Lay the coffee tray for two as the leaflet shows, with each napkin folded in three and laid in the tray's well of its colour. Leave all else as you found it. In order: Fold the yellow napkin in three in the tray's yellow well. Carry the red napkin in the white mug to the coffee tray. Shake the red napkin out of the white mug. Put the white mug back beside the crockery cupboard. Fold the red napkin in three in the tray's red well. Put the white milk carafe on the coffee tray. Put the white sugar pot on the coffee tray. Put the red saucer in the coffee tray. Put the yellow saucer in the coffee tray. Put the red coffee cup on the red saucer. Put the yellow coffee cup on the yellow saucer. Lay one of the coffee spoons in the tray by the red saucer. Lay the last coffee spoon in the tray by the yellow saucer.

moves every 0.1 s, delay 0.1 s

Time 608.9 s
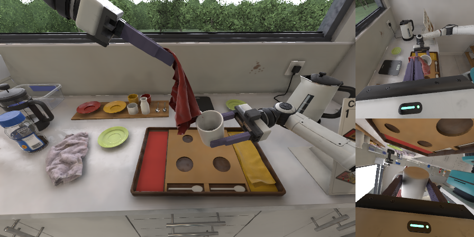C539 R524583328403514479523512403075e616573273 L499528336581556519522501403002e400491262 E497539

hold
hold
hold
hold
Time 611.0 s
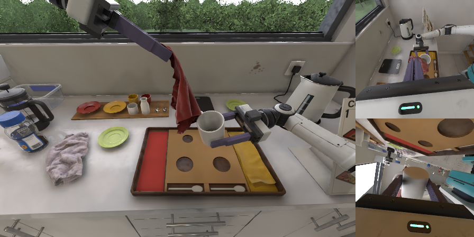C539 R524583328403512478523515404075e615574273 L497526335579558517521500402002e401490261 E497539

R509520500 L491475503
R509522500 L491474503e490506496
L491473503e489508497
R510522501 L491473504
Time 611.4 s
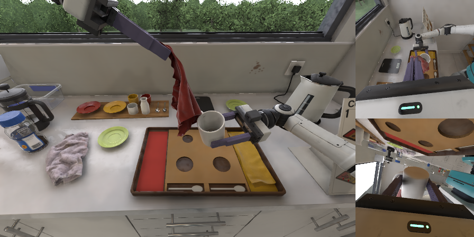C539 R524583328403511478523515404075e615574273 L496525335579559517521500402002e401491261 E497539

hold
R509522500
R509522500
hold
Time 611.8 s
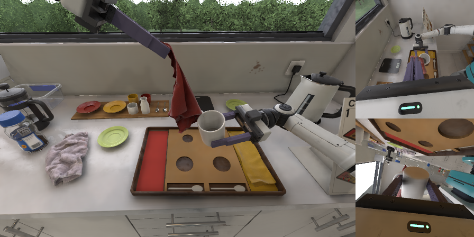C539 R523581329403511479523516404075e614572273 L495522336579559516521500402002e399489263 E497539

hold
hold
hold
hold
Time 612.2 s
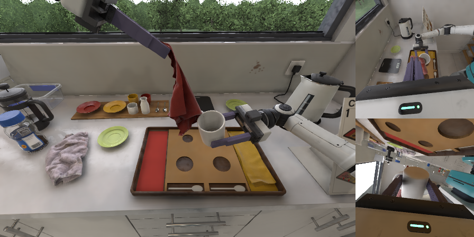C539 R523581329403511479523516404075e614572273 L495522336579559516521499402002e399489263 E497539

hold
hold
hold
hold
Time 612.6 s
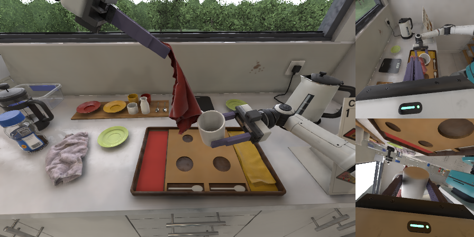C539 R523581329403511479523516404075e614572273 L495522336579559516521499402002e399489263 E497539

hold
hold
hold
hold
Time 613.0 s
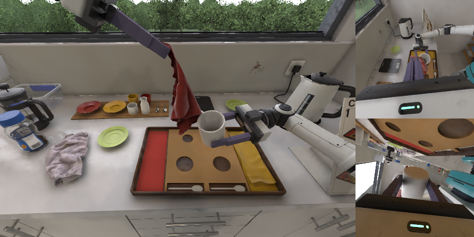C539 R523581329403511479523516404075e614572273 L495522336579559516521499402002e399489263 E497539

hold
hold
hold
hold
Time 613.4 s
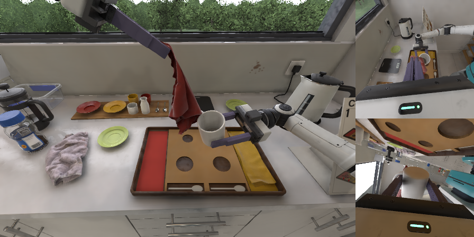C539 R523581329403511479523516404075e614572273 L495522336579559516521499402002e399489263 E497539

hold
hold
hold
hold
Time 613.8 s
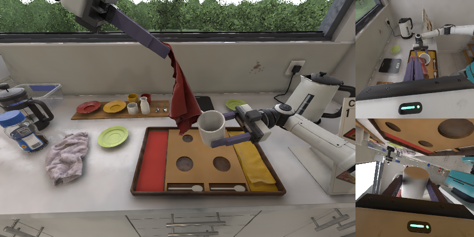C539 R523581329403511479523516404075e614572273 L495522336579559516521499402002e399489263 E497539

hold
hold
hold
hold
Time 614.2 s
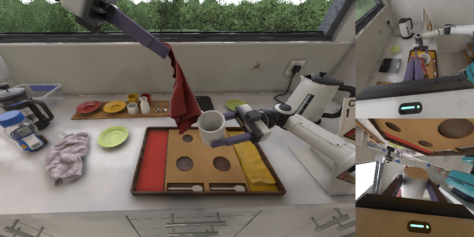C539 R523581329403511479523516404075e614572273 L495522336579559516521499402002e399489263 E497539

hold
hold
hold
hold
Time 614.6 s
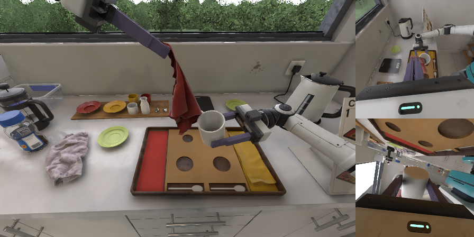C539 R523581329403511479523516404075e614572273 L495522336579559516521499402002e399489263 E497539

hold
hold
hold
hold
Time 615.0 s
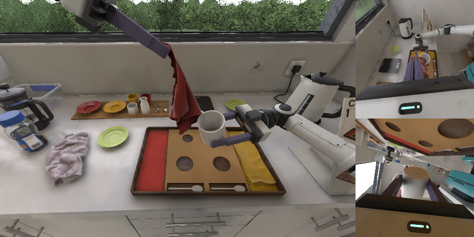C539 R523581329403511479523516404075e614572273 L495522336579559516521499402002e399489263 E497539

hold
hold
hold
R508521500 L494477503
R507519501 L496480503
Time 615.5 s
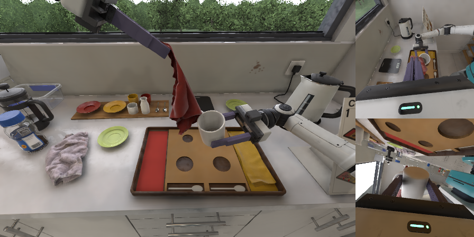C539 R523581329403511479523515404075e614572273 L495522336579559516521500402002e399489263 E497539

R506515501 L499486503
R504511501 L501491503
R503507501 L501492503503499491500
R503504500 L500490502503500488500
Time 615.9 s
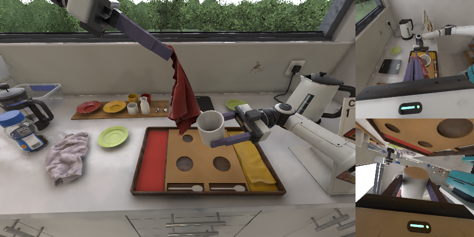C539 R523581329403513479522513403075e614571273 L497523337580557518521500402002e398491263 E497539

R503502500 L499488502503500485500
R503501501 L498487502503501484500
R503501501 L498486501503501484500
R502501501 L498486500504501484500
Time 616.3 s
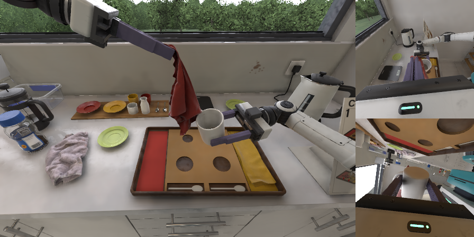C539 R523578329403514480522512403075e615570274 L497522337589542518520500402002e391499265 E497539

R503501500 L498486500504501484500
R503501500 L498487501503501484500
R503501501 L497487501503501483500
R503501501 L497486500503501483500
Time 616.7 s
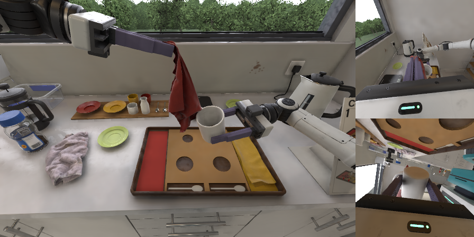C539 R522576329403514480522512403075e615569274 L498520337596523517517500402002e385510267 E497539

R502501500 L497486501504500484500
R503500500 L497486500504501484500
R503501501 L496486500503501484500
R502501501 L495487501503501485500
